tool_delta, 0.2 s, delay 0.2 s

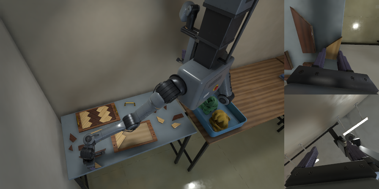R 370 747 1132, -21 -98 4, -69 12 -72, 94. L -300 1283 454, 0 100 0, 23 0 -97, 38. Camera 1305, 3 75 66, 100 -4 0

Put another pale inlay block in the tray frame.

R500500500 L501501481500500503497
